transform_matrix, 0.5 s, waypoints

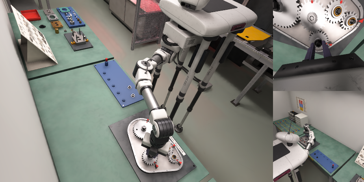R 698 483 70, 0 0 -100, -58 81 0, 24. Base. Camera 1021 680 832, -45 -53 -72, -84 53 13
matrix: -0.814 -0.581 -0.001 0.698 -0.581 0.814 -0.002 0.483 0.002 -0.001 -1.000 0.070; gripper: 0.024
base: 0.000 0.000 0.000

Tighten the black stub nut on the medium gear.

matrix: 0.250 -0.968 0.002 0.698 -0.968 -0.250 -0.002 0.483 0.002 -0.002 -1.000 0.069
